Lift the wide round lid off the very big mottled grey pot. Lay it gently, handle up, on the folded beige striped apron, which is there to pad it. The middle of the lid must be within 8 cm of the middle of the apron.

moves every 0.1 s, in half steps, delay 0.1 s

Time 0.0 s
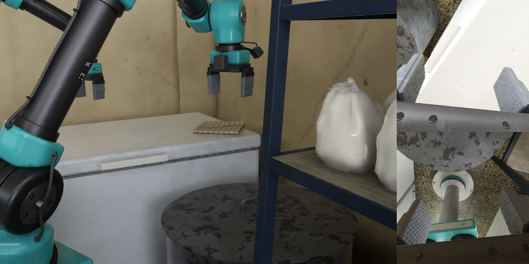C512 R520537535500600500574500433094 L409546611500600500426500567094

hold
R500496500
R500488498
R502474498
R502458496
R502446496
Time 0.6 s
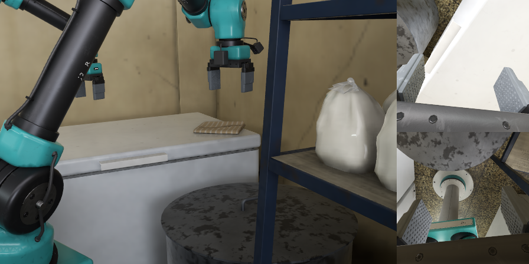C512 R520531534500600500574500433094 L409546611500600500426500567094

R504436496
R506430498
R504424496
R504426494
R503428492
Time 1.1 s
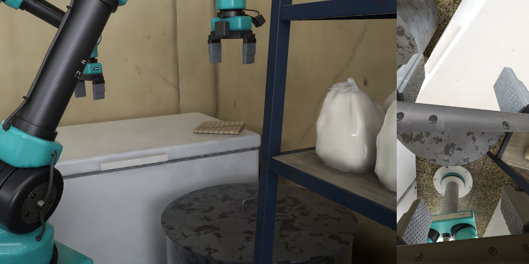C512 R521512533500600500574500433094 L409546611500600500426500567094

R504436494
R504444494
R504456496
R502470498
R502484500
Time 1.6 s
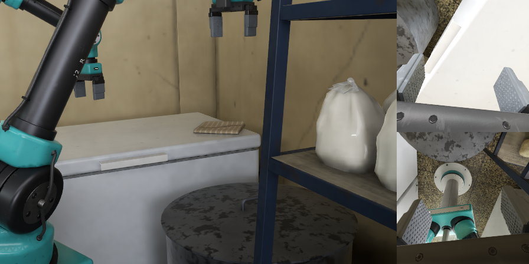C512 R522498532500600500574500433094 L409546611500600500426500567094

R500494500
hold
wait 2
L502500500
L508504499500498498500
L520508498500494494500
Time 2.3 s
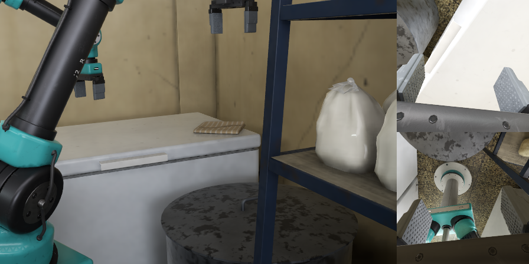C512 R522497532500600500574500433094 L410546611501600500425501567094

L534514495499488492500
L548520494499484490500
L560524493497480486500
L573528490495474482500
L585532485494470480500
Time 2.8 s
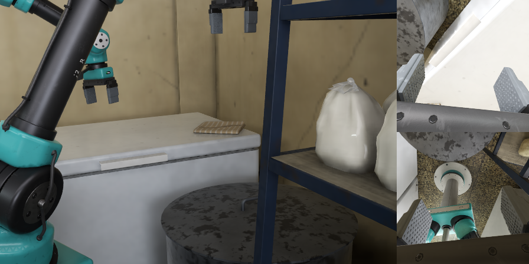C512 R522497532500600500574500433094 L424552609512599499416511553094

L595536483492466477500
L603538480490462475500
L608540476488458475500
L616542471484454473500
L620546467480450471500
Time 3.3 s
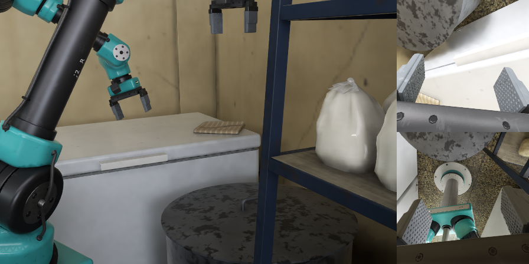C512 R522497532500600500574500433094 L453563604534594497408534517094

L622546465478448470500
L619546463476446470500
L617548459472444470500
L615548455470444470500
L607548456468444470500
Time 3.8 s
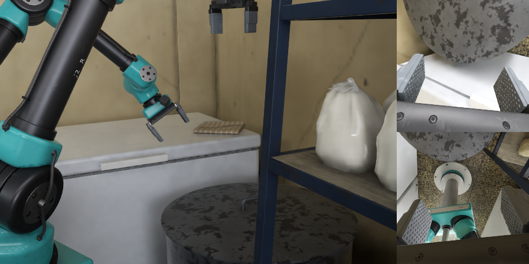C512 R522497532500600500574500433094 L486576593559581500426554460094

L601548456466446471500
L593548455466446471500
L585548453464446471500
L577548456464448471500
L567548459466452471500
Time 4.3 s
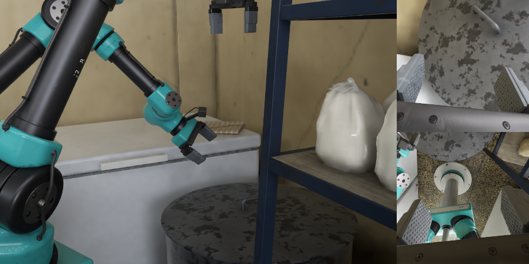C512 R522497532500600500574500433094 L510589581576564511473547416094

L557546460468456472500
L547542464468460474500
L539542465470462476500
L530540470474466476500
L524534472476470478500
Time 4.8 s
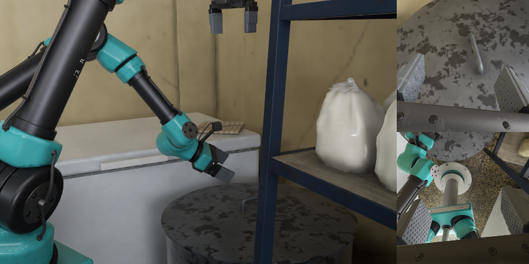C512 R522497532500600500574500433094 L522601572583550525516522404094

L518530477479474482500
L514526479483478483500
L511524483487482485500
L507518485489486489500
L503512490493490492500
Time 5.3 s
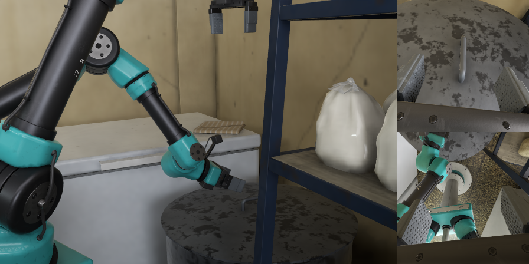C512 R522497532500600500574500433094 L526608566584542534537502407094

L502508494496494496500
hold
hold
hold
L502504502500500500488
L506508504500500500476
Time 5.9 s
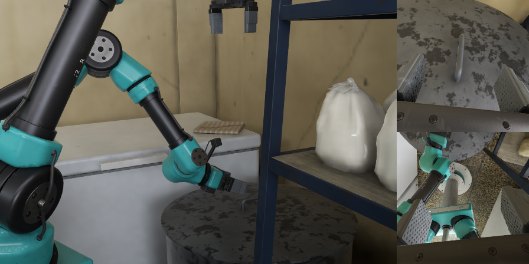C512 R522497532500600500574500433094 L527609566584541536539500408093

L510514505
L514520505500500500473
L519526507
L523530510500500500479
L525534512
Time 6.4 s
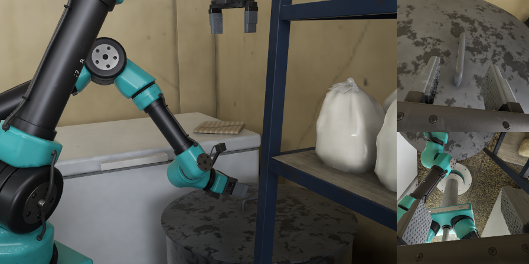C512 R522497532500600500574500433094 L531615568584541536539500408048

L523534512500500500489
L523534510
L523530508
L521528506
L517522507
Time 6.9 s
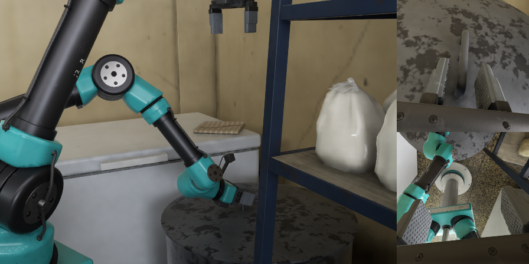C512 R522497532500600500574500433094 L537624570584541536539500408037

L512516503
L508510501
hold
L502502500
L500500500500500500462
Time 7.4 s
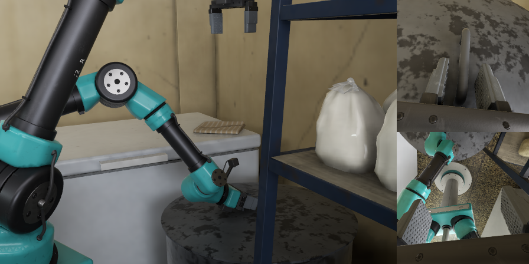C512 R522497532500600500574500433094 L540626571584541536539500408037

hold
hold
hold
hold
hold
hold
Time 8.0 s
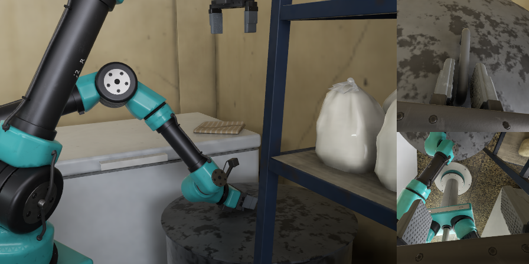C512 R522497532500600500574500433094 L539626571584541536539500408015

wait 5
L502498498
L502494498
L502490498
L502482498
L502476500
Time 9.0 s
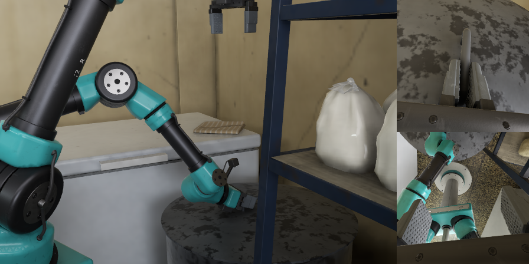C512 R522497532500600500574500433094 L539626571584541536539500408012

L502472500
L500472500
R500500498 L498466498502500494500
L498466500
L500470502504500496500
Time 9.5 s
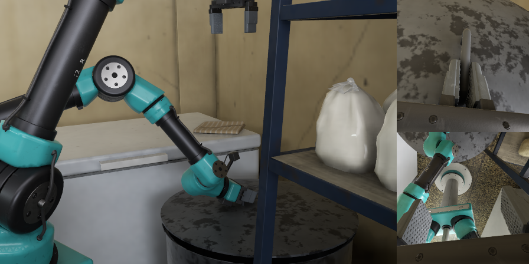C512 R522497532500600500574500433094 L539620570584541535539499408012

L500476502
L500478500
L500482500
L500488500
L500490500502500496500
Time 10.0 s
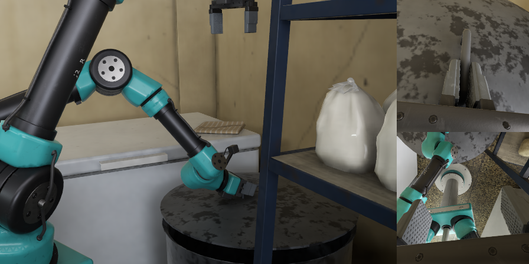C512 R522497532500600500574500433094 L539615571584541536539500408012

hold
hold
L498492500
L498490500
L500484498
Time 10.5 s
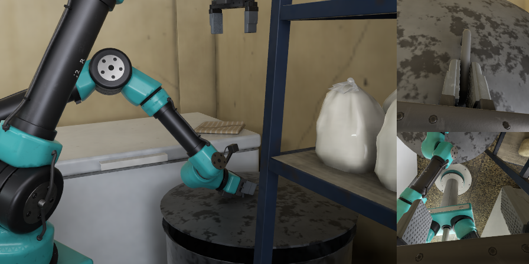C512 R522497532500600500574500433094 L539615571584541536539500408012

L500480498
L500474500
L500472500
L500466500502498496500
L500462500500496496500
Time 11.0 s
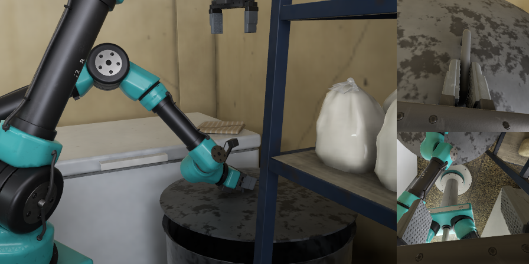C512 R522497532500600500574500433094 L539609571584540536539500408012

L500456502
L500450502502498498500
L500448502502496498500
L500446502502494496500
L498442506502494496500
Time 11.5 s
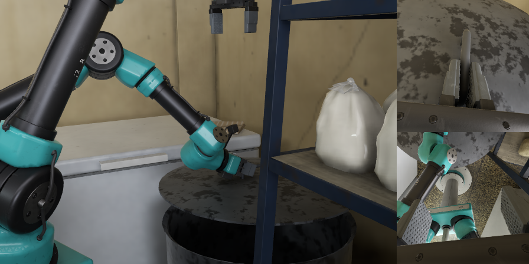C512 R522497532500600500574500433094 L539597571582541540543500410012

L498438506502494496500
L499436508502492496500
L499434510502490496500
L497430516502490496500
L496428522502490496500
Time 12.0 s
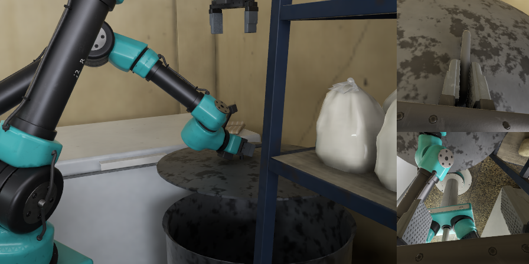C512 R522497532500600500574500433094 L538581574578540547552500414012

L492434533502490498500
L491444541502490498500
L486460551502490496500
L482472558502490496500
L479478568502490496500
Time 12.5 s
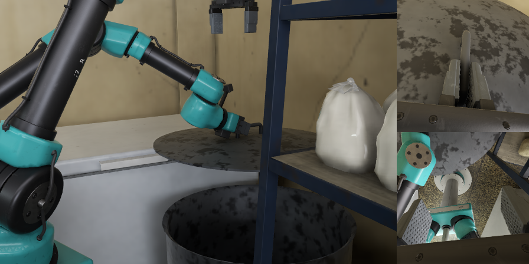C512 R522497532500600500574500433094 L535570586573541555560500420012

L476478576502492498500
L474484582502492498500
L476486582502492498500
L480490574502490498500
L479492570502490498500
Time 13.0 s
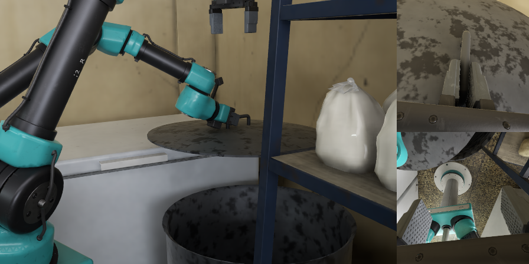C512 R522497532500600500574500433094 L528567608569541560566500425012

L479494572502492496500
L478494576502492496500
L478494574502492498500
L479494570502492500500
L481496572502492498500
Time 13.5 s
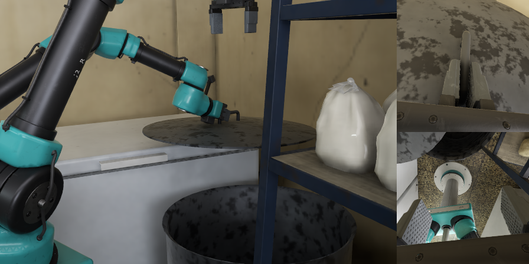C512 R522497532500600500574500433094 L523567627564541565571500430012

L482496574504492498500
L483496571504492498500
L483492567502494498500
L479492570502494498500
L479492568502492498500
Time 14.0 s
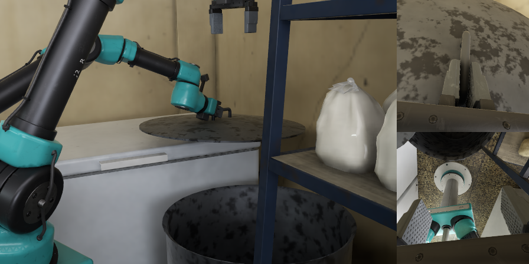C512 R522497532500600500574500433094 L517568647560541569576500435012

L481494564502492498500
L481494564504494496500
L483494564504496496500
L485496561502496498500
L486498557
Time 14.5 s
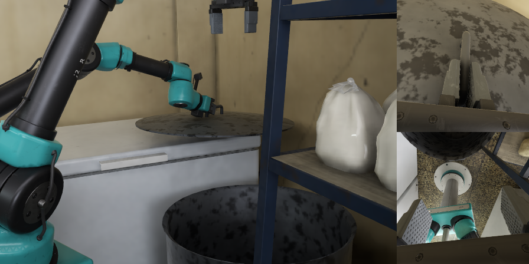C512 R522497532500600500574500433094 L512568664556541572579499439012

L490496555504498498500
L490496553
L492496549502498498500
L491494545502498498500
L493496545
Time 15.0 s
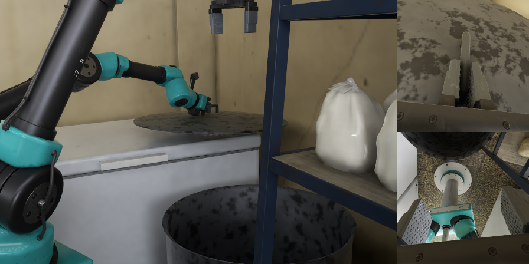C512 R522497532500600500574500433094 L509569678554541573580500440012

L495496539
L495498535
L496496530504498498500
L498496528
L498496524
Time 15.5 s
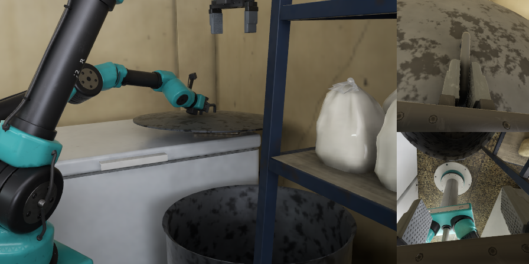C512 R522497532500600500574500433094 L508570687554541574581500441012

L497496518
L499494512
L501494508
hold
L500494502
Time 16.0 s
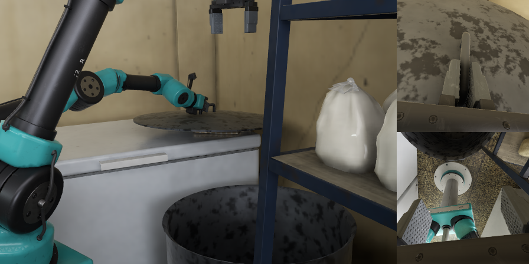C512 R522497532500600500574500433094 L507570690554540574581500441012

hold
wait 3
L500492502
L502492502
hold
hold
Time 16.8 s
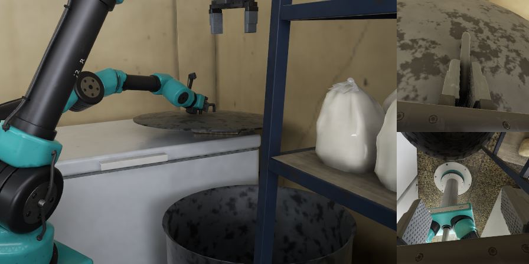C512 R522497532500600500574500433094 L507570690554541574581500441012

L500492502
hold
L500494502
L500498502
L502500504504500498500
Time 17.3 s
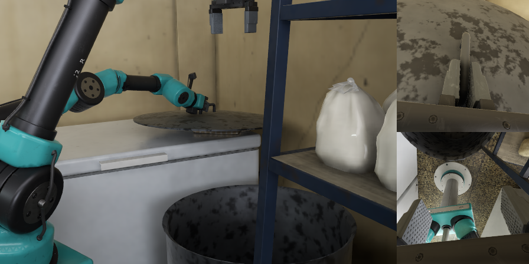C512 R522497532500600500574500433094 L507570690554540574581500441012

L502500506
L502498506506500498500
L502498506506500496500
L503500508506500496500
L503502508504500496500
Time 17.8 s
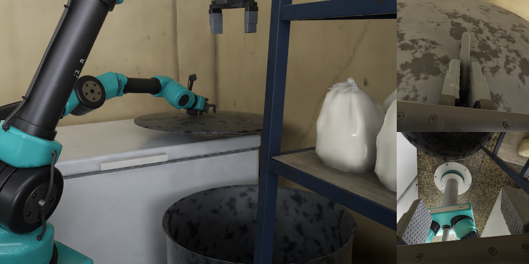C512 R522497532500600500574500433094 L508572691554538575581500441012

L503500510506500496500
L505498508506500496500
L504500506506500496500
L502500506
L502500506506500498500
